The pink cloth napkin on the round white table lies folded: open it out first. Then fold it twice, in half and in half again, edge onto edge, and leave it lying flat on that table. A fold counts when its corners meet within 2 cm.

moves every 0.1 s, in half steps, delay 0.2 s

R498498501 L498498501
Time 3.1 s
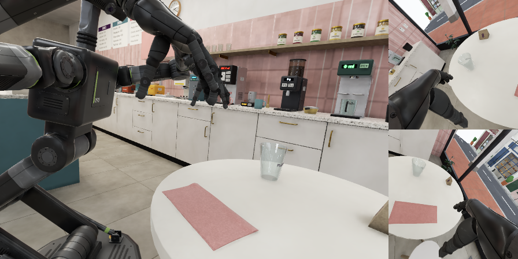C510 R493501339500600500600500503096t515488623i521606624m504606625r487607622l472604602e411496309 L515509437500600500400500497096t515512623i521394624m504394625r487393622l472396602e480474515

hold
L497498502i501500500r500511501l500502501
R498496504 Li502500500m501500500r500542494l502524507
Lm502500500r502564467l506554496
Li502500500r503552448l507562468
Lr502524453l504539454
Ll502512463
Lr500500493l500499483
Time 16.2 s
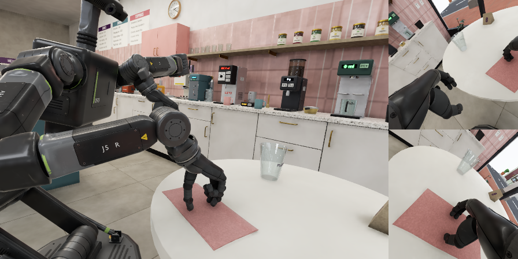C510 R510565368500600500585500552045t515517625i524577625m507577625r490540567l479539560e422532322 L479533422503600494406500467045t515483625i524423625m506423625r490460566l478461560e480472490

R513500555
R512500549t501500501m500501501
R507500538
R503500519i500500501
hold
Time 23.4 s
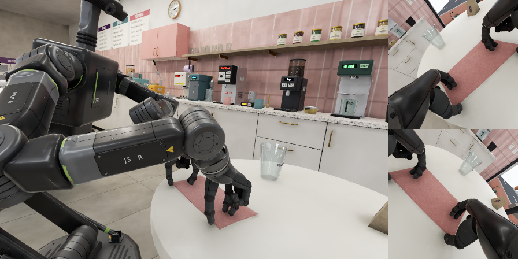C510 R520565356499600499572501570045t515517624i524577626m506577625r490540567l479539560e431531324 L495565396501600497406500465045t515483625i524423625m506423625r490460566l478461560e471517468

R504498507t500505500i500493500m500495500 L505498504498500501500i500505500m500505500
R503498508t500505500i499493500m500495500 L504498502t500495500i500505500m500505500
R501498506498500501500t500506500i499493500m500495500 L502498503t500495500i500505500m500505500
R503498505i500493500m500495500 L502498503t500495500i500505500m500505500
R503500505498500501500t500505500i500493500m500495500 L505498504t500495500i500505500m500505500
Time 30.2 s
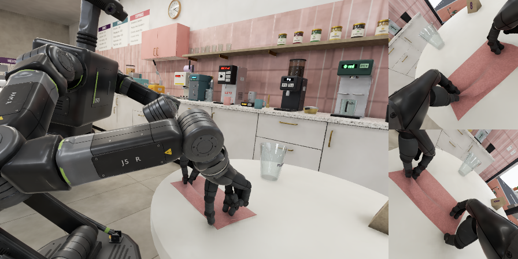C510 R520565356500600500572500570045t515517624i524577626m506577625r490540566l479539560e430531324 L501565398496600495406494465000t515460626i524450626m507449626r489457556l478458551e472517471

hold
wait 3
R500498504t500502500i500498500m500499500
R501498506t500505500i500494500m500495500
R504498507
R504498507t500504500i500494500m500495500
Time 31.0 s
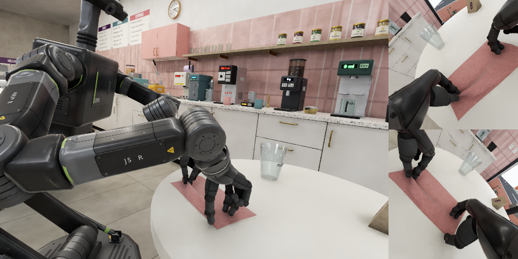C510 R520565357499600500572501570043t515518624i524576626m506576625r490540566l479539560e431531324 L501565398496600495406494465000t515460626i524450626m507449626r489457556l478458551e472517471

R503498505498500501500t500504500i500494500m500495500
R501498506i500494500
R501498506t500504500i500494500m500496500
R503498505t500504500i500494500m500496500
R503498505498500501500t500504500i500494500m500496500
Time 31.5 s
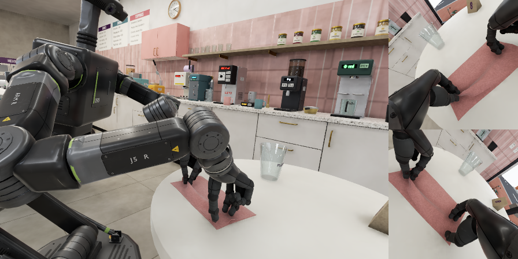C510 R522565358498600499572502570029t515524624i524566626m506568625r490540566l479539560e433531326 L501565398496600495406494465000t515460626i524450626m507449626r489457556l478458551e472517471

R503498505t500504500i500494500m500496500
R504498507498500501500t500504500i500494500m500496500
R503498508498500501500t500504500i500494500m500496500
R503498508497500502500t499504500i500494500m500495500
R503498505497500502500t499505500i500494500m500495500
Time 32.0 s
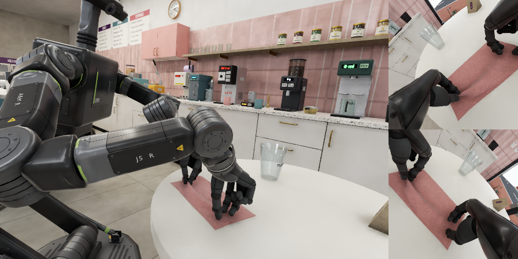C510 R523565359497600498572504570014t516530624i524556626m506562625r490540566l479539560e435531327 L501565398496600495406494465000t515460626i524450626m507449626r489457556l478458551e472517471

R503498505497500502500t500505500i500494499m500495500
R503498505495500503500t500505500i500494498m500495500
R501498506t500505500m500495500
R500498504498500501500t500505500m500495500
Rt500505500m500495500
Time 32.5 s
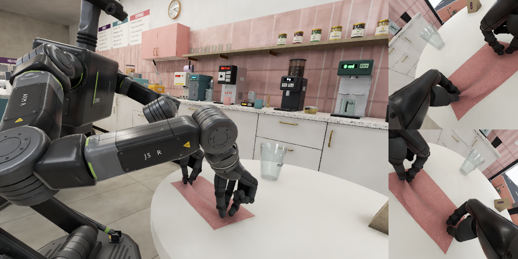C510 R524565360495600495572508569000t515537625i524547624m506554625r490540566l479539560e438531328 L501565398496600495406494465000t515460626i524450626m507449626r489457556l478458551e472517471

Rt500506500i499499500m500495500
Rt500507499m500496500
Rt500507499m500497500
Ri499500500
Rt501510497i498496499m499496498r500500499l500500499
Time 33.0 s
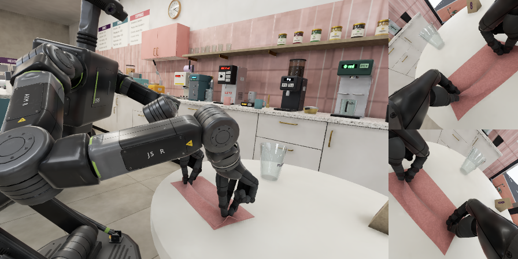C510 R524565360494600494571508569000t515541625i524549625m507548626r490540566l479539560e438531328 L501565398496600495406494465000t515460626i524450626m507449626r489457556l478458551e472517471

Rt501516494i497493497m499493496r500500497l501500497
Rt502518493i497491497m499492496
Rr500500497
Rt501517493m499494496r500500498l500500498
R498494501t500507497i500501500m500502499r500500499l500500499
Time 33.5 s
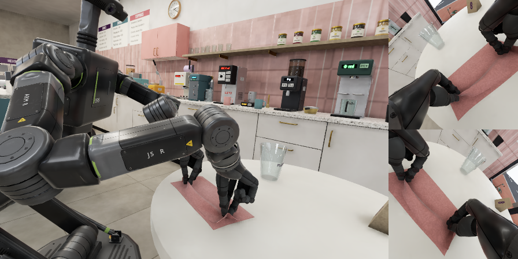C510 R524565360494600494571508569000t515543625i524549625m507547625r490540563l479539557e438531328 L501565398496600495406494465000t515460626i524450626m507449626r489457556l478458551e472517471

R496490500t500488500i501516502m500518501r500500502l500500502
R494488499t499476500i501525500m501527501
R493490497500502500500i501521500m500524501l500500503
R491492496502502499500t499482500i499515499m499515500r500500502
R490494495503504498500m499506499
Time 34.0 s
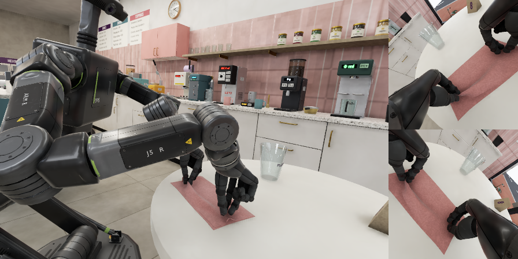C510 R523563360494600494572508569031t515524625i525570626m507571626r490540564l479539558e438531327 L501565398496600495406494465000t515460626i524450626m507449626r489457556l478458551e472517471

R490496495502504496500l500500501
R491496496502504496500
R491496496503506498500
R490496495503504498500
R490498495502502496500
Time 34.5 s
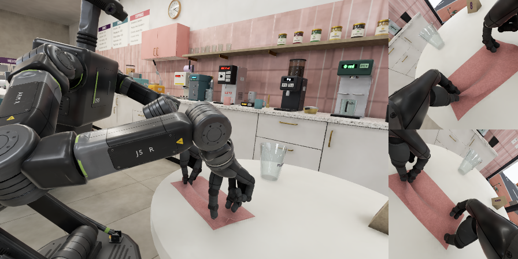C510 R522563358497600497574505567045t514516625i524576626m506577625r490540565l479539560e433530325 L501565398496600495406494465000t515460626i524450626m507449626r489457556l478458551e472517471

R491498496502502496500
R488498496
R490498495502500499500
R491500496
R491500496501500497500
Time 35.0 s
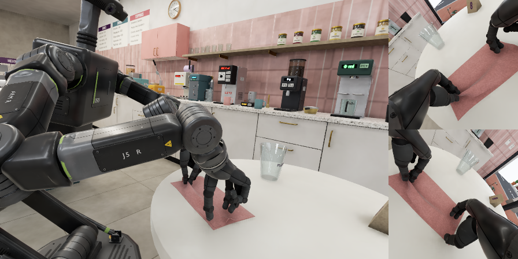C510 R519563357499600499576502565045t514516625i524576626m506577625r490540565l479539560e429530323 L501565398496600495406494465000t515460626i524450626m507449626r489457556l478458551e472517471

R491500496
R491500496
hold
hold
hold
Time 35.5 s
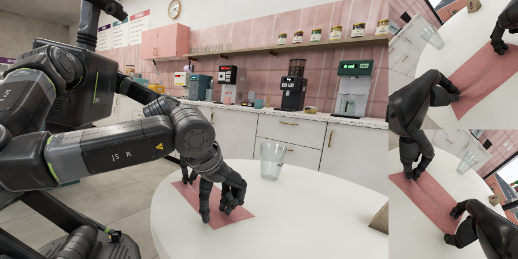C510 R517564355500600500576500565045t514516625i524576626m506577625r490540565l479539560e426529322 L501565398496600495406494465000t515460626i524450626m507449626r489457556l478458551e472517471

R498500501
R498502501
R498502501
R498502501
hold
hold
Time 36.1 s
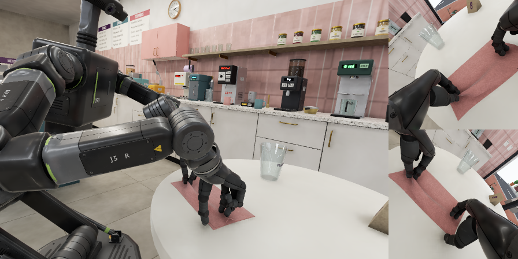C510 R517565355500600500576500565045t514516625i524576626m506577625r490540565l479539560e426530322 L501565398496600495406494465000t515460626i524450626m507449626r489457556l478458551e472517471

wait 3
R500498504t501507500i500494500m500495501
R504498507m500490501
R504498507i500494500m500495500
R504498507t500506500i500494500m500494500
R504498507t500504499i500497499m500498499
